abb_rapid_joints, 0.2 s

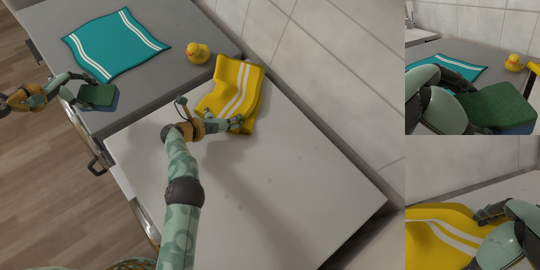R joints 97 1 28 50 68 67 4, 609 -237 23, 80 -16 -57, -14 -99 9, 81, tips 13 -11 103, 18 90 104, 4 90 106. L joints 130 34 33 90 -11 -5 15, 536 101 131, 14 -73 -67, -99 -16 -4, 49, tips 13 -6 104, 18 -68 106, 4 -69 105. Torso joints 619. Camera 191 -200 710, 44 2 -90, 15 -99 6
T_ROB_R: MoveAbsJ [97.4,1.2,27.9,50.2,67.8,66.6,4.2], vmax, fine, tool0;
T_ROB_R: g_MoveTo 80.6;
T_ROB_R: Set_thumb [13.1,-10.6,102.8];
T_ROB_R: Set_index [18.1,89.5,103.8];
T_ROB_R: Set_middle [4.1,90.2,105.5];
T_ROB_L: MoveAbsJ [130.3,34.0,32.8,90.2,-11.1,-5.4,15.4], vmax, fine, tool0;
T_ROB_L: g_MoveTo 49.4;
T_ROB_L: Set_thumb [12.5,-6.5,104.4];
T_ROB_L: Set_index [17.7,-67.9,105.6];
T_ROB_L: Set_middle [3.6,-69.0,105.4];
Set_torso [619.1];

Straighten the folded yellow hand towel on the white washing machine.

T_ROB_R: MoveAbsJ [97.0,1.2,28.0,49.7,67.9,66.2,4.0], vmax, fine, tool0;
T_ROB_R: Set_thumb [13.1,-9.6,101.8];
T_ROB_R: Set_index [17.7,89.9,103.7];
T_ROB_R: Set_middle [2.1,89.2,105.5];
T_ROB_L: MoveAbsJ [130.2,33.9,32.9,90.0,-11.1,-5.5,15.4], vmax, fine, tool0;
T_ROB_L: g_MoveTo 34.8;
T_ROB_L: Set_thumb [13.3,-10.8,104.4];
T_ROB_L: Set_index [17.7,-66.1,105.5];
T_ROB_L: Set_middle [4.0,-66.5,104.6];
